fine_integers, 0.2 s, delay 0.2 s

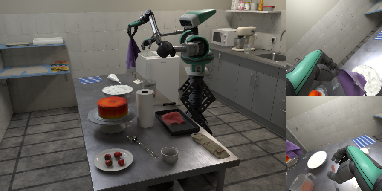R 428 -263 1209, 3 83 -55, 100 -2 2, 34, tips 15 22 125, 21 71 125, 4 71 125, -12 72 122, -27 74 110. L 533 163 1365, 24 1 -97, -97 -8 -24, 0, tips 15 -40 125, 21 -52 126, 4 -46 125, -13 -47 121, -28 -49 109. Base. Camera 335 2180 1594, 5 -94 -34, -100 -5 -1
42836,-26308,120866,-16457,-16205,-9018,3394,1477,2221,12453,2124,7126,12534,390,7104,12495,-1234,7180,12182,-2735,7364,10967,53273,16325,136514,-21736,20072,-2483,0,1550,-3965,12504,2110,-5196,12607,393,-4638,12535,-1274,-4705,12117,-2776,-4937,10929,0,0,0

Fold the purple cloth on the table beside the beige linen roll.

42860,-25919,119304,-16618,-15295,-9768,3410,1458,2195,12456,2122,7117,12580,387,7098,12498,-1237,7144,12185,-2728,7348,10967,52219,9976,136045,-22671,19293,-2075,0,1660,-5975,11687,2037,-3944,12098,455,-4171,12282,-1270,-4731,12155,-2767,-4961,10927,4,-5,-1
